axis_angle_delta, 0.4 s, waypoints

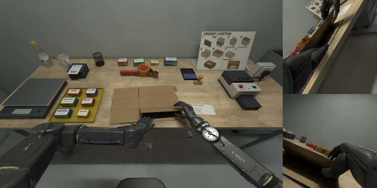R 482 -198 939, 56 51 -66, 74 5 67, 35, tips 13 16 105, 18 63 105, 3 63 105, -10 64 102, -23 65 92. L 379 -19 870, 3 -2 -100, -90 44 -4, 25, tips 46 -87 62, 23 -121 81, 3 -129 85, -15 -122 82, -34 -104 71. Base. Head 0 49. Camera 131 -1 1477, 66 0 -75, 0 -100 0

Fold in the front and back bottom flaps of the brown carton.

right position: 0.4 0.2 -0.4; rotation: 0.94 0.20 0.29 0.3; gripper: 3.4; thumb: 0.1 0.2 0.0; index: 0.0 -0.1 0.0; middle: 0.0 -0.1 -0.1; ring: 0.0 -0.1 0.0; little: 0.0 0.0 0.0
left position: 0.0 0.0 -0.5; rotation: 0.43 -0.03 0.90 0.6; gripper: 2.5; thumb: 0.1 0.0 0.0; index: 0.0 0.0 0.0; middle: 0.0 0.1 0.1; ring: -0.1 0.0 0.0; little: 0.0 -0.1 -0.1
base: 0.0 0.0 0.0
head: -1.0 0.0
